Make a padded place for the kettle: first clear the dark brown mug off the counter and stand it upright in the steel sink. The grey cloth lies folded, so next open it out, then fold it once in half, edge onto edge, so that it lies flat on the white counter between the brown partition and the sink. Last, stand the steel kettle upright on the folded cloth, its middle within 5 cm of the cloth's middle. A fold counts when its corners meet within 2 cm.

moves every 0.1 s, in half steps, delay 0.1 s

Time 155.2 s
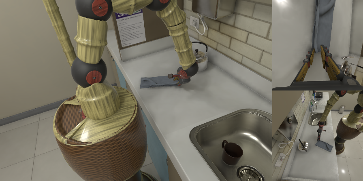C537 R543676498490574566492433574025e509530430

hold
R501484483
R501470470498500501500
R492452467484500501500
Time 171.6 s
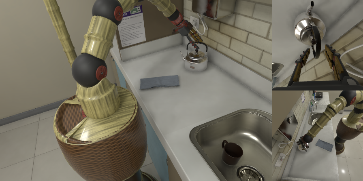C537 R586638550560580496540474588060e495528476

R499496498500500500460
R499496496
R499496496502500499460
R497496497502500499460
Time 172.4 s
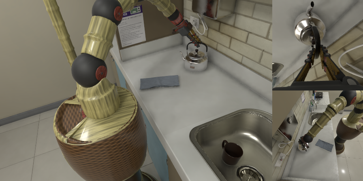C537 R586638550560580496540474588017e494529476

hold
hold
R499496496500498500500
hold
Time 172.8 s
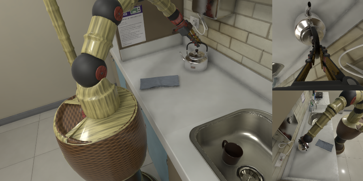C537 R586638550560580496540474588014e495529476

hold
hold
hold
hold
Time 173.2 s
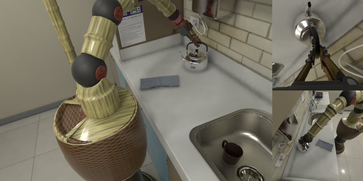C537 R586638550560580496540474588013e495529476

R498494494
hold
hold
R496480495
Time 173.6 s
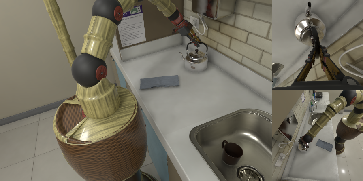C537 R586638550560580497540474588013e495528476

R491466492
R479450488
R462442481
R442442470
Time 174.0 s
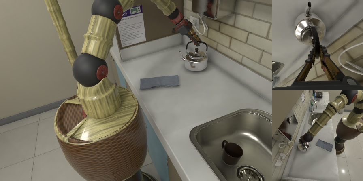C537 R585635549560580496540474588013e493524474

R432454463
R426466459
R425478457
R425484457
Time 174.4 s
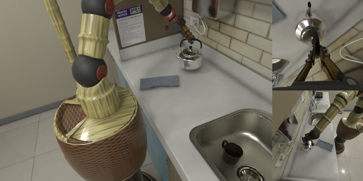C537 R571627542560580497539473588013e485512468

R423488457
R423490457
R421490458
R421490456
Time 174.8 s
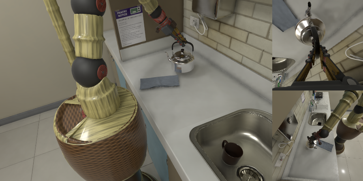C537 R555626533560580497539474588013e476504461

R421490456
R423490455
R423492457
R423492455
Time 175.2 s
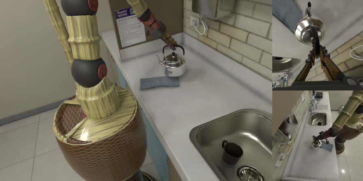C537 R539625524560580497539474588013e467498455

R423492457
R428494460
R436498464
R451508472
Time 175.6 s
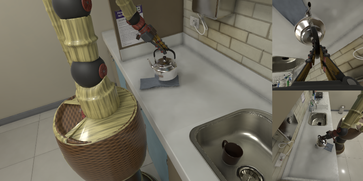C537 R521626515560580497540474588013e458493448

R464518480
R479520488
R487516494
R494506494
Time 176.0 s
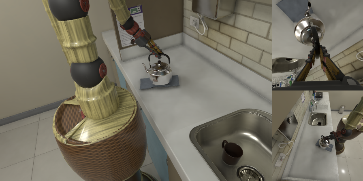C537 R515631511560580497540474588013e456495449

Re507496527
Re506492525
Re506496525
Re502498520
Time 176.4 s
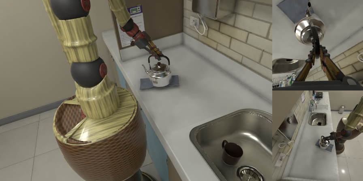C537 R515632511560580497540474588013e456494450

Re502498518
hold
hold
R497492497
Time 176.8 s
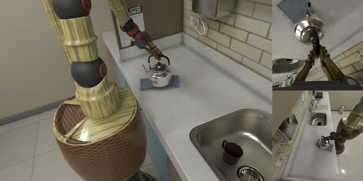C537 R515632511559580497540474588013e457494451

R497496497
R497500497
R497502497
R497502497
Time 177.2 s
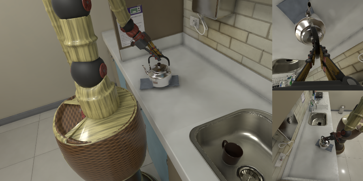C537 R515634511559580497540474588013e457495452

R497502497
R497502497
R497502497
R497502497
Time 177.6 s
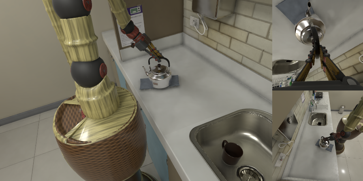C537 R515636511559580497540474588013e457496453

R497502497
R497504497
R497492497
hold
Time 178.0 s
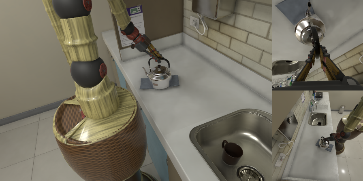C537 R515637511560580497540474588013e457497453

hold
hold
hold
hold
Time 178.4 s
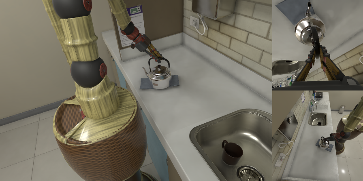C537 R515637511560580497540474588013e457497453

hold
R501500496500500500540
R501500496500500500540
R499500496500500500540
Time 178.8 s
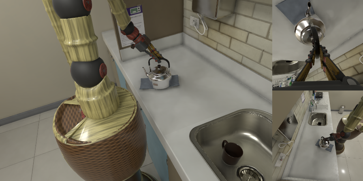C537 R515637511560580497540474588013e457497453

R499500498500500500540
R499498498500500500540
hold
hold
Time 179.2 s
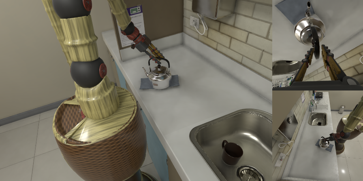C537 R515637511560580497540474588036e458497454

hold
hold
hold
hold
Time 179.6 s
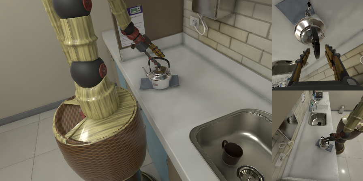C537 R515637511560580497540474588060e458497454

hold
hold
hold
R489484497
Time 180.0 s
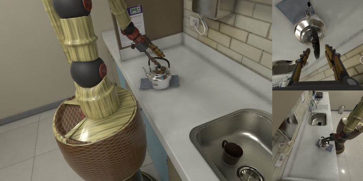C537 R515637511560580497540474588060e458497454

R479470498500500500504
R468454500
R460444498500500500507
R451436499
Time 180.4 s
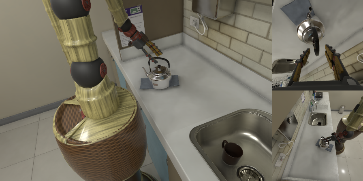C537 R510631512560580497540474588060e455494451

R450430501500500500509
R454436500
R462444499
R473460500
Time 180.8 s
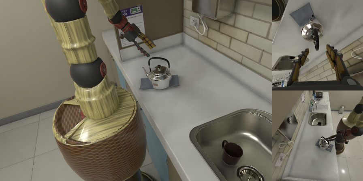C537 R500617512560580497539474588069e449487443

R481472500
R489484499
hold
hold
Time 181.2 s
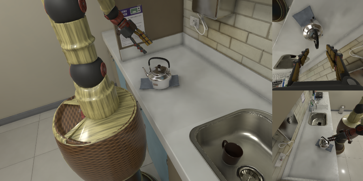C537 R497613512560580497540474588069e447484440

hold
hold
hold
hold
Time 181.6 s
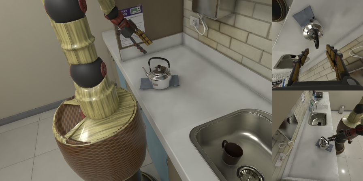C537 R497613512560580497540474588069e447484440

hold
hold
hold
hold
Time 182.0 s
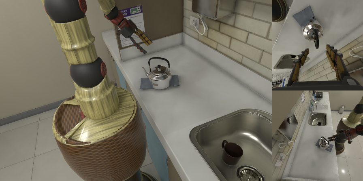C537 R497613512560580497540474588069e447484440

done
